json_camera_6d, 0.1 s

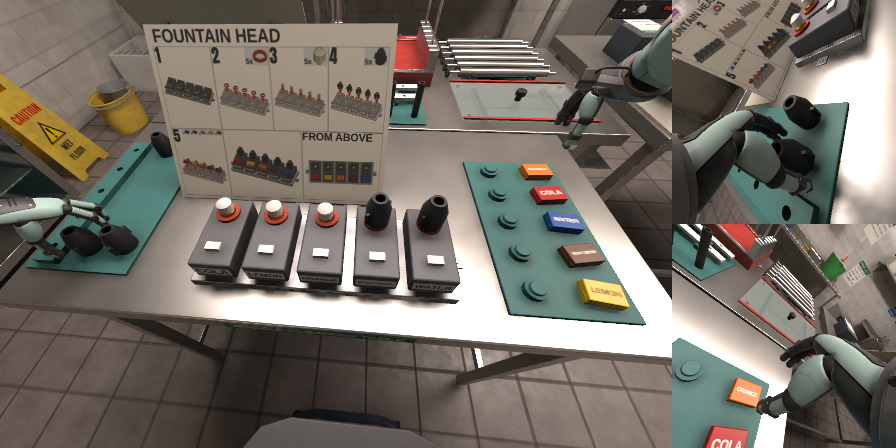R 423 -172 472, 3 59 81, 35 -76 55, 59, tips 13 3 105, 18 75 105, 4 75 105. L -450 25 453, 2 59 81, -65 62 -43, 64, tips 13 -1 105, 18 -78 106, 3 -77 106. Base. Head 5 37. Camera 404, -2 -59 -81
{"right": {"position": [0.423, -0.172, 0.472], "rotation": [-0.938, -0.264, 0.227, 0.347, -0.761, 0.548], "gripper": 0.059, "thumb": [0.013, 0.003, 0.105], "index": [0.018, 0.075, 0.105], "middle": [0.004, 0.075, 0.105]}, "left": {"position": [-0.450, 0.025, 0.453], "rotation": [0.756, 0.517, -0.401, -0.654, 0.620, -0.434], "gripper": 0.064, "thumb": [0.013, -0.001, 0.105], "index": [0.018, -0.078, 0.106], "middle": [0.003, -0.077, 0.106]}, "base": [0.000, 0.000, 0.000], "head": [0.090, 0.648]}

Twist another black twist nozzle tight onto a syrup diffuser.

{"right": {"position": [0.423, -0.172, 0.471], "rotation": [-0.938, -0.265, 0.225, 0.347, -0.761, 0.548], "gripper": 0.059, "thumb": [0.013, 0.003, 0.105], "index": [0.018, 0.075, 0.105], "middle": [0.004, 0.075, 0.105]}, "left": {"position": [-0.450, 0.026, 0.455], "rotation": [0.757, 0.517, -0.400, -0.653, 0.620, -0.434], "gripper": 0.064, "thumb": [0.013, -0.001, 0.105], "index": [0.018, -0.078, 0.106], "middle": [0.003, -0.078, 0.106]}, "base": [0.000, 0.000, 0.000], "head": [0.089, 0.648]}
